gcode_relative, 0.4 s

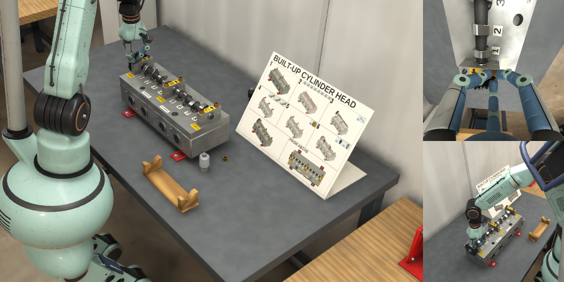R 363 275 1010, 3 5 -100, -91 41 0, 9, tips 0 -13 147, 10 6 147, -12 6 147. Base. Camera -476 -1208 1988, 49 61 -62, 79 -62 1

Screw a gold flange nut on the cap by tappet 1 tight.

G91 G1 X-0.3 Y0.4 Z-0.3 A0.4 B0.9 C-18.1 S0.0
M100 (thumb) 0.0 1.1 -0.3
M100 (index) -1.6 -0.6 -0.9
M100 (middle) 1.4 -0.9 -0.6
